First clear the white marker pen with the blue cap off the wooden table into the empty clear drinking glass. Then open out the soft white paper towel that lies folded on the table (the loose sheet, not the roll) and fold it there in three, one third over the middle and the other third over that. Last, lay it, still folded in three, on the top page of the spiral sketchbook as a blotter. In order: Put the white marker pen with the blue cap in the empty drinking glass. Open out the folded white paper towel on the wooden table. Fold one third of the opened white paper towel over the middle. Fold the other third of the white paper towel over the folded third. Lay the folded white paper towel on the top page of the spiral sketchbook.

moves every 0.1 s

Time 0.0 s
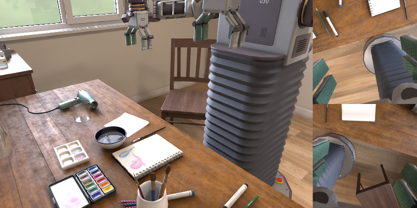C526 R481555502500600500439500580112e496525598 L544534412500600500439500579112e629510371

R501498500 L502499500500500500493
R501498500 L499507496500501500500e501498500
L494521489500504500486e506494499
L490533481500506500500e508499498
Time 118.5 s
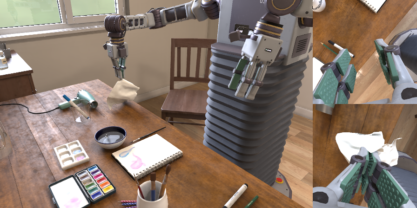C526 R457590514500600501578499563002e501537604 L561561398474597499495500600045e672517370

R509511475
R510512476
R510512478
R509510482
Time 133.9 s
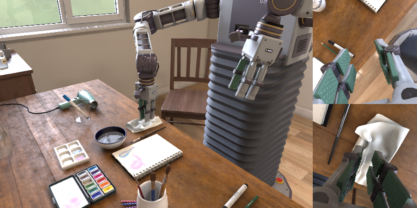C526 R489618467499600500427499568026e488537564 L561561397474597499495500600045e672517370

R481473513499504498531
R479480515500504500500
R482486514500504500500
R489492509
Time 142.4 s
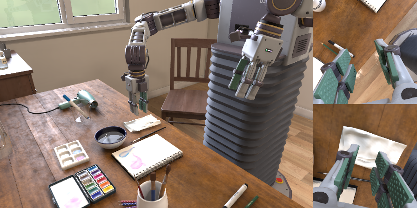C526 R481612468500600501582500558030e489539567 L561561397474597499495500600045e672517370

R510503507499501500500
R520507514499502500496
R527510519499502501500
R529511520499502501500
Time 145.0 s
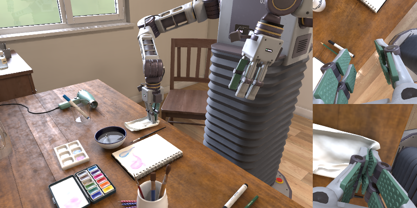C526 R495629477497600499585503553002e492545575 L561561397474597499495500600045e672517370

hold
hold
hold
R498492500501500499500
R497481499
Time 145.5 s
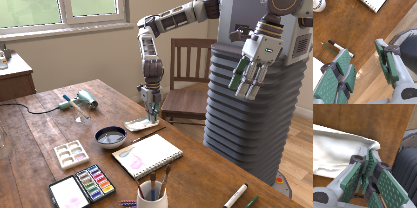C526 R495628477498600499585502553002e492544575 L561561397474597499495500600045e672517370

R496473497501500499500
R497470497501500499500
R497471497501500499500
R499476499
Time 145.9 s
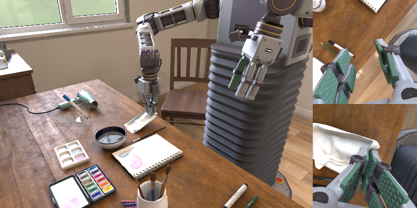C526 R493617476499600500585500553002e491541575 L561561397474597499495500600045e672517370

R499485500
hold
hold
hold
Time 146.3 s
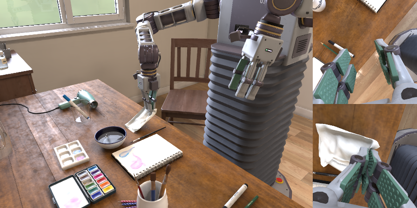C526 R492614476500600501585500553002e490540575 L561561397474597499495500600045e672517370

hold
R502486497
R502472492500499500500
R502462488
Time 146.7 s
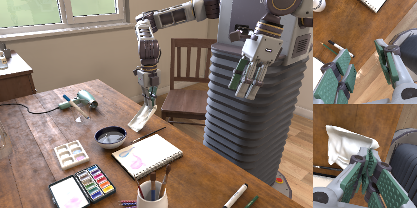C526 R493607473500600500584500554002e490538574 L561561397474597499495500600045e672517370

R502461485500499500500
R504465478
R507470471500498500500
R512477461
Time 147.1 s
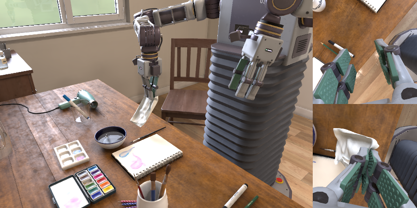C526 R494594465500600500583500555002e488535565 L561561397474597499495500600045e672517370

R516484455500498500500
R514489451500498500500
R509493451
R501495451499499500500
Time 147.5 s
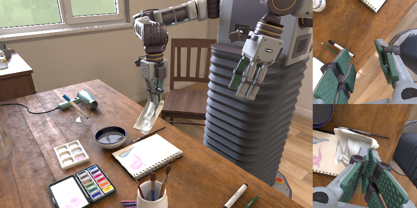C526 R499590445501600502582499557002e489535544 L561561397474597499495500600045e672517370

R494498451
R487500451499498501500
R484502453
R486502462
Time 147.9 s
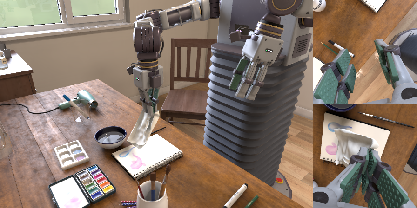C526 R494590421501600502581498559002e494533524 L561561397474597499495500600045e672517370

R490502473
R494501487
R497500497
R498499502
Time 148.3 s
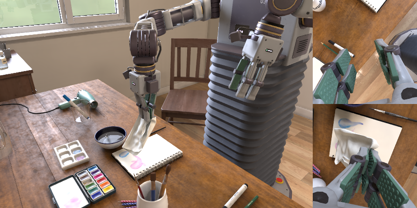C526 R492591416500600501581500559002e498533516 L561561397474597499495500600045e672517370

hold
hold
hold
R500499502
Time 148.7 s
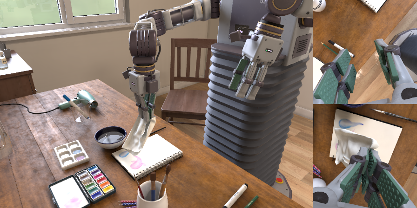C526 R492591416500600501581500559002e498533516 L561561397474597499495500600045e672517370

hold
hold
hold
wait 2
R499511503
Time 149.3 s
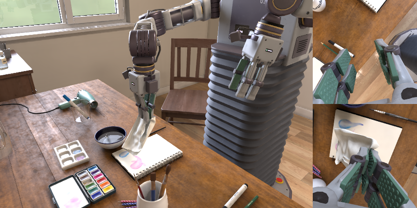C526 R491591416500600501581500559002e498533516 L561561397474597499495500600045e672517370

R500523504
R505531507
R510531509
R514530512
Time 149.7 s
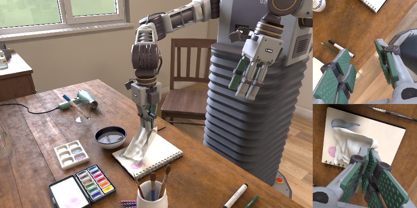C526 R493603418500600501581500559002e498538518 L561561397474597499495500600045e672517370

R514529513
R512528511
R509529509
R507525506
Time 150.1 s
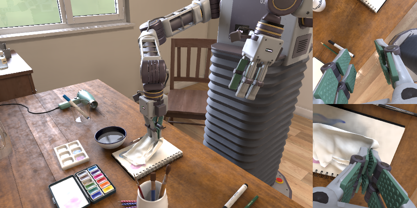C526 R498614422500600501581500559002e498544521 L561561397474597499495500600045e672517370

R505521505
R504517504
R503515503499500500514
R503507503499500500508
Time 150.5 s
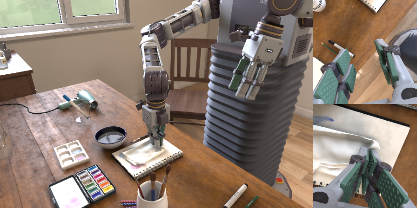C526 R500624423500600501581500559005e499547522 L561561397474597499495500600045e672517370

R504501504500500500513
R504498505
R505499505500499500513
R505498505
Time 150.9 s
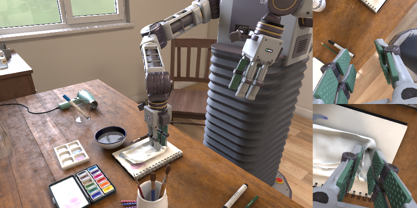C526 R502624424500600501581500559025e499547523 L561561397474597499495500600045e672517370

R504498504
R502498503
hold
hold
hold
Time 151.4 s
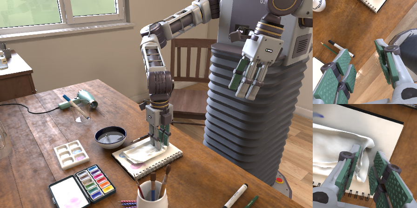C526 R503624425500600501580500559026e499548524 L561561397474597499495500600045e672517370

R499489501
R497482499500500499487
R490485494501501498500
R485496490502501497484
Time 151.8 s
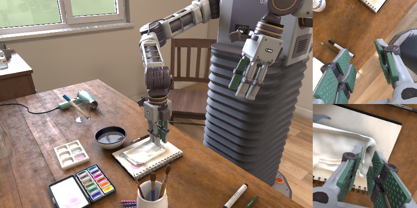C526 R501620424501600501581498559015e498546523 L561561397474597499495500600045e672517370

R486503490502500498500
R490507492
R496510497
R499511501500500500508
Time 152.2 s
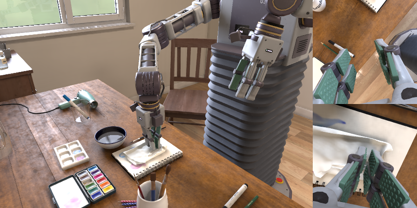C526 R496623420503600503581495559008e501546517 L561562397474597499495500600045e672517370

R502506503
R504500504499500501516
R505500505
R504499504499500501524
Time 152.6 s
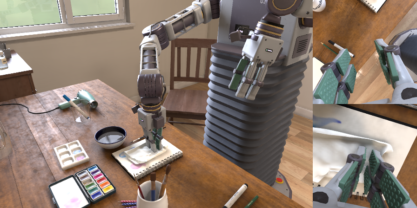C526 R497625421503600503581496559014e501547519 L561561397474597499495500600045e672517370

R503499504
R503500504499500501511
R504500504
R504500504
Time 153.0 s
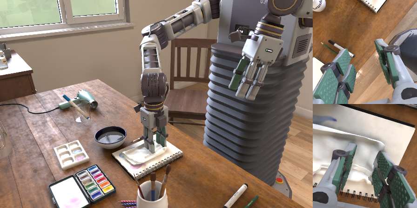C526 R499624422501600501581498559040e500547520 L561561397474597499495500600045e672517370

hold
hold
hold
R501486502
